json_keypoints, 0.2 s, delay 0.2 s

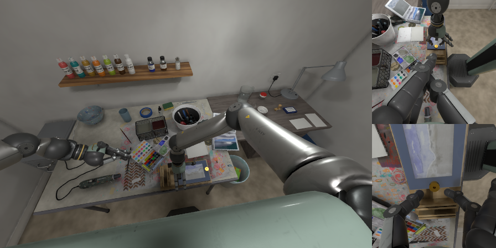R 401 -8 76, 0 1 -100, -100 1 0, 39, tips 0 -29 145, 23 102 129, 0 28 146, -23 103 129. L 411 235 324, 1 -74 -68, -100 4 -6, 0, tips 0 -22 143, 23 -3 154, 0 -32 158, -23 -10 156. Base. Head -9 52. Camera 130 -9 887, 61 -9 -78, -15 -99 0
{"right": {"points": [401.2, -9.1, 195.7, 430.6, -8.5, 75.7, 371.4, -7.9, 75.8], "thumb": [0.0, -29.3, 145.2], "index": [23.0, 102.1, 129.4], "middle": [0.0, 27.6, 146.1], "ring": [-23.0, 102.8, 128.8]}, "left": {"points": [409.8, 323.6, 405.0, 401.4, 235.7, 323.1, 421.4, 235.0, 324.3], "thumb": [0.0, -21.8, 142.5], "index": [23.0, -3.2, 154.4], "middle": [0.0, -32.4, 157.7], "ring": [-23.0, -9.7, 155.8]}, "base": [0.0, 0.0, 0.000], "head": [-0.151, 0.899]}

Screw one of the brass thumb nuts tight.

{"right": {"points": [401.1, -8.7, 195.6, 454.5, -8.5, 75.3, 346.8, -7.4, 75.8], "thumb": [0.0, -59.5, 148.4], "index": [23.0, 85.5, 141.1], "middle": [0.0, 56.7, 149.7], "ring": [-23.0, 84.8, 141.3]}, "left": {"points": [410.0, 323.9, 404.7, 401.7, 236.0, 322.9, 421.6, 235.2, 324.1], "thumb": [0.0, -36.9, 132.1], "index": [23.0, -9.4, 155.8], "middle": [0.0, -14.6, 156.2], "ring": [-23.0, -9.4, 155.8]}, "base": [-0.1, 0.0, 0.000], "head": [-0.153, 0.899]}
